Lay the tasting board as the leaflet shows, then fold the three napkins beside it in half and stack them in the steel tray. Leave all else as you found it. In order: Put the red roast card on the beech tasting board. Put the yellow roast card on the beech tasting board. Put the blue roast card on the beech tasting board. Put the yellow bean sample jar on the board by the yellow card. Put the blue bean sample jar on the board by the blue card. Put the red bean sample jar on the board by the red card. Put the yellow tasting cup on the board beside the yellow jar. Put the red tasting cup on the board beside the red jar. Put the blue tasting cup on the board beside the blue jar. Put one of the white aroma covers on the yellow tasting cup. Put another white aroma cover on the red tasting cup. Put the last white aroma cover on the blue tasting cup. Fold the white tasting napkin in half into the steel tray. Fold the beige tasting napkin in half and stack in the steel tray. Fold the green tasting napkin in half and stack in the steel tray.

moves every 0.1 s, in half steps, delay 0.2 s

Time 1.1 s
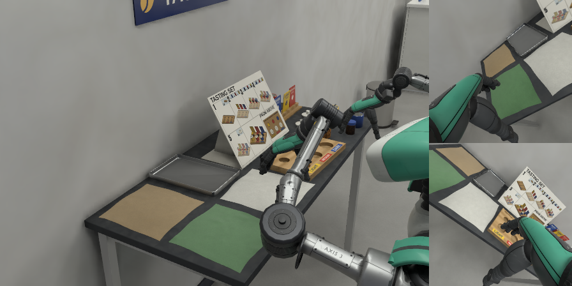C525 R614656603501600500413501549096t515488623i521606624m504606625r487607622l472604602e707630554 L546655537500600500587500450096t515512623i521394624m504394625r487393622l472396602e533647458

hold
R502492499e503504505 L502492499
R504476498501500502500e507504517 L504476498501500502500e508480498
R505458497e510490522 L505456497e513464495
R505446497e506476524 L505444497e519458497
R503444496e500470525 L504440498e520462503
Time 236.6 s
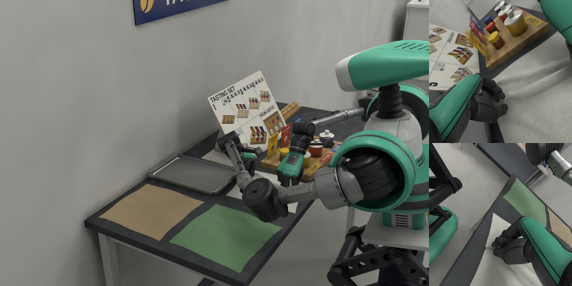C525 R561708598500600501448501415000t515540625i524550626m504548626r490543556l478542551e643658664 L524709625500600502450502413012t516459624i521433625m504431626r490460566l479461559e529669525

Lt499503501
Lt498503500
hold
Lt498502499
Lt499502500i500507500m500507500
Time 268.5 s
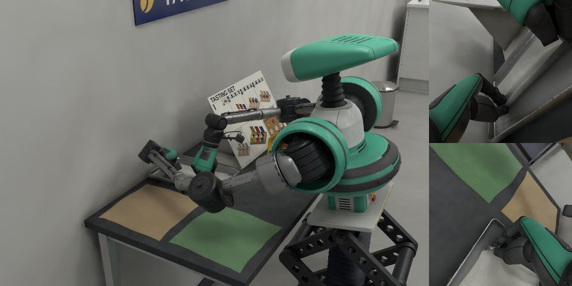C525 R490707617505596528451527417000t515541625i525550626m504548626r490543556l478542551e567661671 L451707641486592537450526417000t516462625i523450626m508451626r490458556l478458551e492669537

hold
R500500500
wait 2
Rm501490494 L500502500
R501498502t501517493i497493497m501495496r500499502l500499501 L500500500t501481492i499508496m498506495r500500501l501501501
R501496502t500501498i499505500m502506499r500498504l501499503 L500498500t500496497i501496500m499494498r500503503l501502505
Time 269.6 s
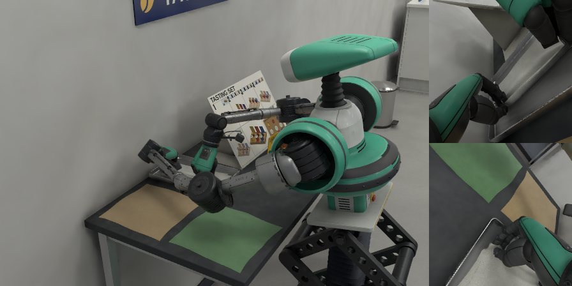C525 R490707617505596528451527417006t515537624i524558626m506557625r490541562l479540556e567660671 L451707640486592537450526417006t515464624i524443626m507442625r490460561l479460555e492669537

Ri500501499m500501500l500500502 Li500497500m499500500
Ri500499500r500500502 Lr500500501
Rr500500502 Ll500500502
hold
R499496498 L499498498
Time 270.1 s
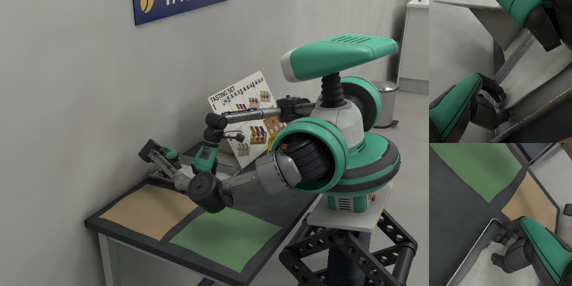C525 R490707617505596528451527417023t515528624i524566625m506566625r490541565l479539559e567660671 L452706640486592537450526417022t515472624i524434626m506435625r490460566l479460558e492669537

R498490496 L497492495l500501501
R496484493 L494484492
R494478489498500501500 L492478489498500501500
R490474485496500502500e489486497 L490474485496500502500
R489472483495500503500 L491474482495500503500
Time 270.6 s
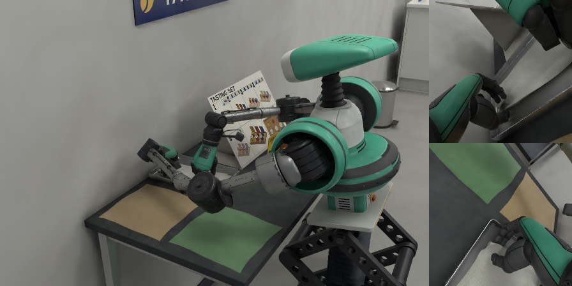C525 R490705617505596528451527417023t515528624i524565625m506566625r490541566l479539559e566660671 L451705639486592537450526417022t515472624i524434626m506435625r490460566l478461560e492669536

R488470482494500506500 L490474481493500504500
R490472481492500506500 L491472480491500505500
R491472482491500505500 L491470480491500505500
R491474482493500504500 L491472480493500504500
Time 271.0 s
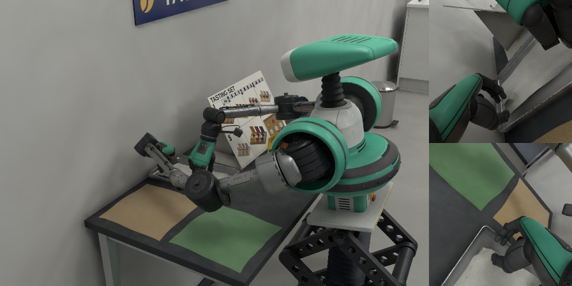C525 R487699613503597525450523416023t515528624i524565625m506566625r490541566l479539559e564658670 L448700636484593534450522416022t515472624i524434626m506435625r490460566l478461560e490666534

R490472481493500504500 L490474481493500504500
R489472479493500504500 L490474481493500504500
R490474481493500504500 L490476481493500504500
R491480484495500503500 L491478484495500503500
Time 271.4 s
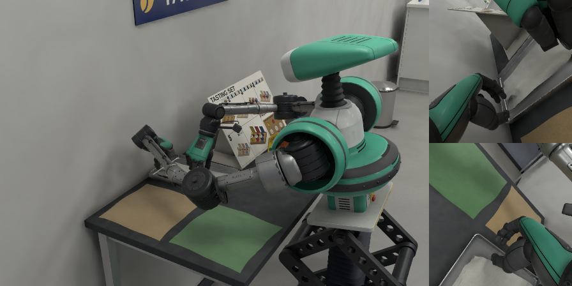C525 R485694609500598520450517415023t515528624i524565625m506566625r490541566l479539559e563657669 L446694632481594529449515415022t515472624i524434626m506435625r490460566l478461560e488663532

R495486487496500505500 L494486489496500502500
R498492492 L495492496
L499496498498500501500
hold
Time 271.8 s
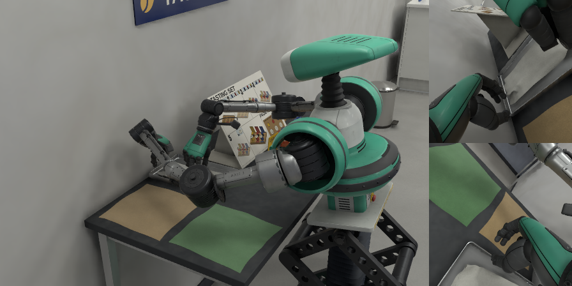C525 R483689605497599516449512415023t515528624i524565625m506566625r490541566l479539559e561656667 L444690628479595525449511415022t515472624i524434626m506435625r490460566l478461560e487660531

hold
R506498503 L502502508499500503500t500498500i500504500m500504500
R513498507 L505504518498500505500t500496500i500506500m500505500
R524498510498500501500 L511508533499500510500i500506500m500505500
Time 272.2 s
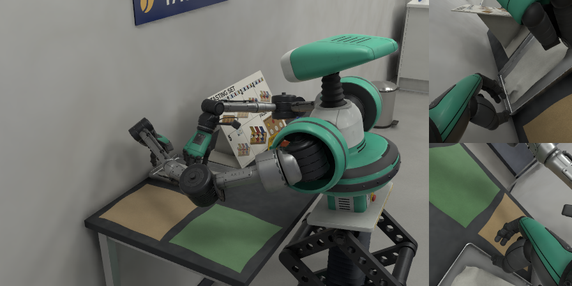C525 R483689605496599515449511414023t515528624i524565625m506566625r490541566l479539559e561656667 L444690628478595524449510415022t515472624i524434626m506435625r490460566l478461560e487660531

R532498512496500502500 L516510543499500514500t500496501i500506500m500505500
R534496513495500503500 L519510549498500517500t500497501i500505500m500505500
R534496513 L518510550498500517500t500496500
R534496513496500500500 L517512548498500517500t500497499m500502499e504492529
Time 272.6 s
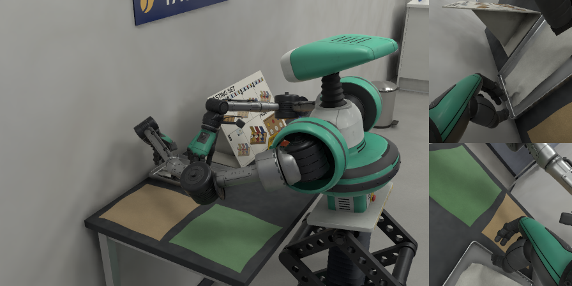C525 R487689607496599514449510414023t515528624i524565625m506566625r490541566l479539559e565657671 L446691634472593523448506415012t515468624i524441626m506441626r490460566l478461560e487660534

R533496514496500500500 L516512546498500517500t500491497i499504498m500504498r500500498l501500499
R533496514496500502500 L513516545497500515500t500498500i500500499m501500500r500499500l501500500
R533496514496500502500 L509524543497500515500i500499500
R534498513496500502500 L507526539499500514500m500498501r500500501
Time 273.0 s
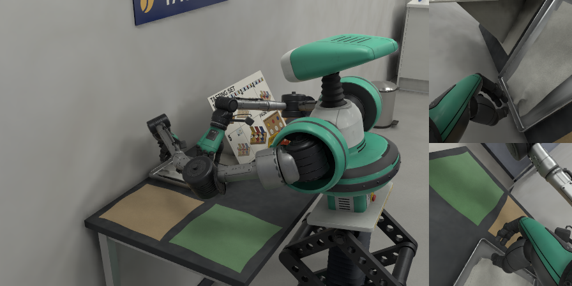C525 R494688609494599511449506414023t515528624i524565625m506566625r490541566l479539559e572659675 L449694644461590521448498415003t515463624i524445625m506445625r490460566l478461560e489659541

R534500513496500502500 L507530535500500513500
R533498512496500502500 L507536526500500509500
R531498511 L505538518499500507500
R525498509498500501500 L503532510
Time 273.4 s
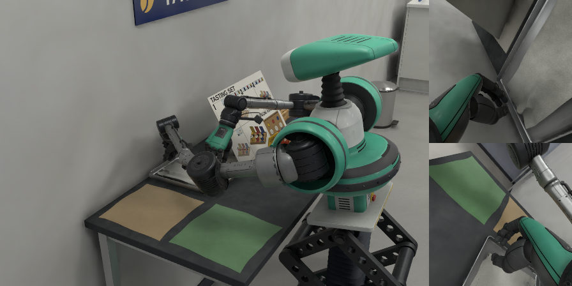C525 R501688612492599508449503414023t515528624i524565625m506566625r490541566l479539559e580659679 L450699652453586520449491415004t515463624i524444625m506444625r490460566l479461560e491659548

R517498507497500499500 L503522505
L500512500
hold
hold
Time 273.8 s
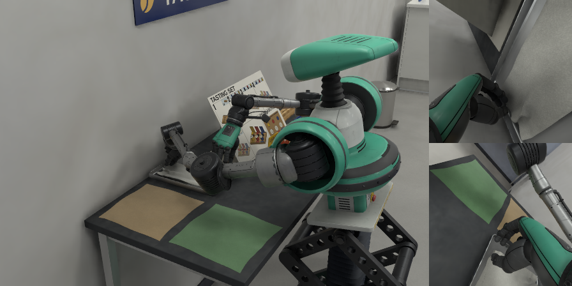C525 R506687614491599507449501414023t515528624i524565625m506566625r490541566l479539559e586659682 L451706655450584519449489415004t515463624i524444625m506444625r490460566l479461560e494661550

R500498500
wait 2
L502500499
L505502497
L507504496
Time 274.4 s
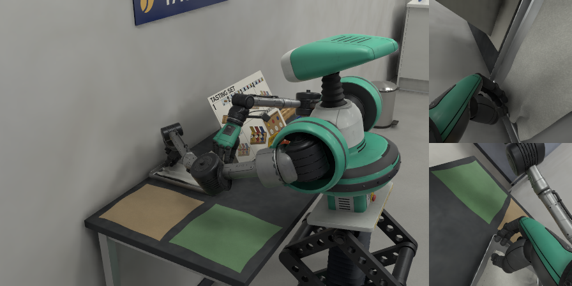C525 R507687614492599506449501414023t515528624i524565625m506566625r490541566l479539559e586659682 L451706655450584519449489415004t515463624i524444625m506444625r490460566l479461560e494662550

L504506495
hold
L500500500
L500498500
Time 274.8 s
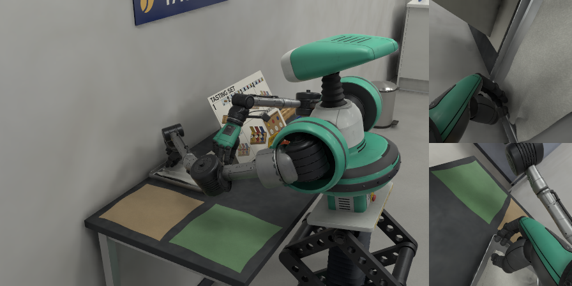C525 R507687614492599506449501414023t515528624i524565625m506566625r490541566l479539559e586659682 L451707654450584520449489415003t515463624i523445625m506444625r490460566l479461560e493662549

hold
hold
hold
hold
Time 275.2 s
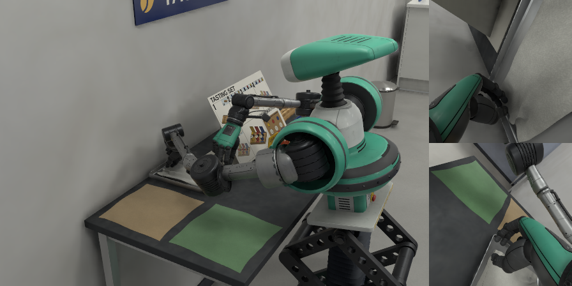C525 R507687614492599506449501414023t515528624i524565625m506566625r490541566l479539559e586659682 L452707654450584519449489415003t515463624i524444625m506444625r490460566l479461560e493662549

Li501499501
L503500501
L506502503
L510502506
L510502506
L508502507
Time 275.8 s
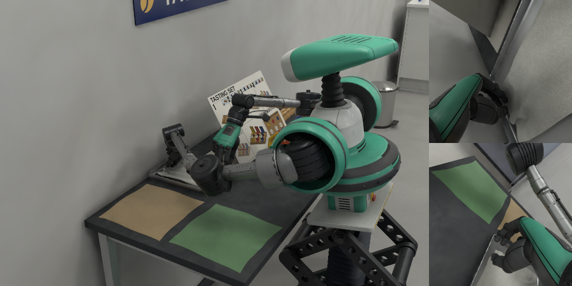C525 R507687614492599506449501414023t515528624i524565625m506566625r490541566l479539559e586659682 L452707655450584519449489415003t515463624i524445626m506444625r490460566l479461560e493662549

L508502507i500497501
L508502507
L507502505
Li500496500
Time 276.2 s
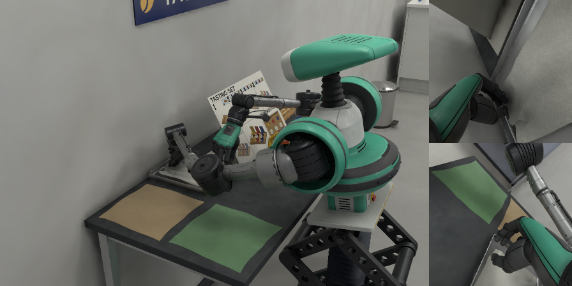C525 R507687614492599506449501414023t515528624i524565625m506566625r490541566l479539559e586659682 L454707656450584519449489415003t515463624i524446625m506444625r490460566l479461560e494663550

L503502501i501496500
hold
hold
L503492496i501497501
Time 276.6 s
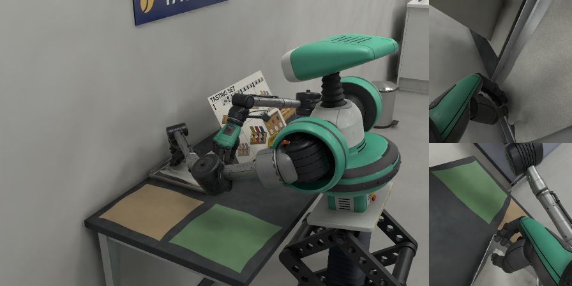C525 R507687614492599506449501414023t515528624i524565625m506566625r490541566l479539559e586659682 L455707657450584519449489415003t515463624i523445625m506444625r490460566l479461560e494663550

L502484492
L501476486501500497500i500499501
L498476479500500496500i500502500
L494480472499500489500
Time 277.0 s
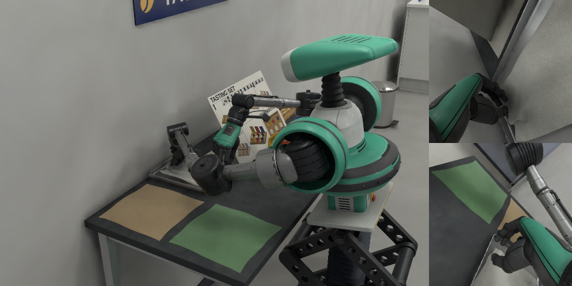C525 R507687614492599506449501414023t515528624i524565625m506566625r490541566l479539559e586659682 L456706656450584519449489415005t515463624i524442626m506444625r490460566l479461560e494663549

L486486466499500485500
L483490464499500482500
L482494462498500483500
L485494463498500483500
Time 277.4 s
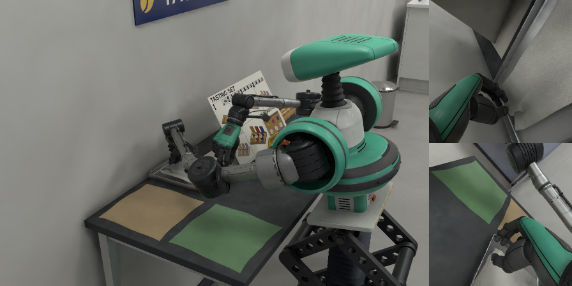C525 R507687614492599506449501414023t515528624i524565625m506566625r490541566l479539559e586659682 L454702651456588519448492415004t515463624i524443626m506444625r490460566l479461560e492662545

L486494465499498485500
L488494470500498487500
L492496477499500489500
L496498488
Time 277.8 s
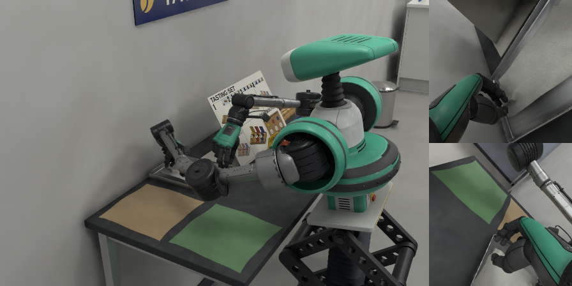C525 R507687614492599506449501414023t515528624i524565625m506566625r490541566l479539559e586659682 L451701643466592518448498415004t515463624i524444626m506444625r490460566l479461560e490662541

hold
L500498500
hold
Lt500498500i499496500m499502500
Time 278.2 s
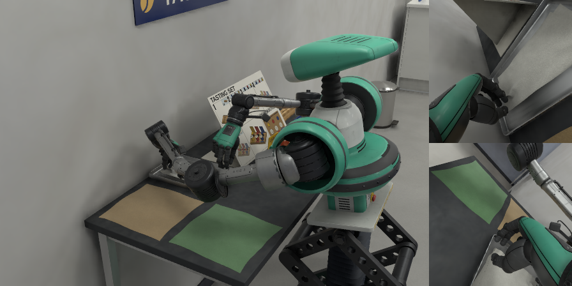C525 R507687614492599506449501414023t515528624i524565625m506566625r490541566l479539559e586659682 L450700640471594518448500415004t515463624i524444626m506444625r490460566l479461560e490662540

hold
Li499491502m499501500
Li499491502m499500500
Li499490502
Li498490501
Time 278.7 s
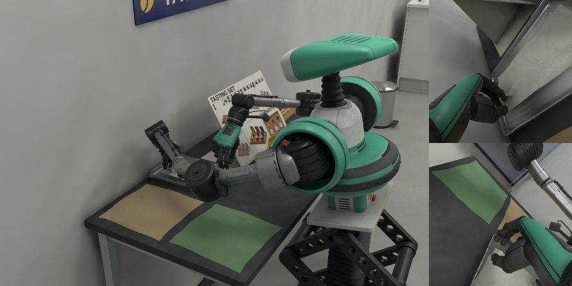C525 R507687614492599506449501414023t515528624i524565625m506566625r490541566l479539559e586659682 L450700640471594518448500415004t515461625i523439626m505446625r490460566l479461560e490662540

Li498490501
Li499490501
Li500490500
Li500490500
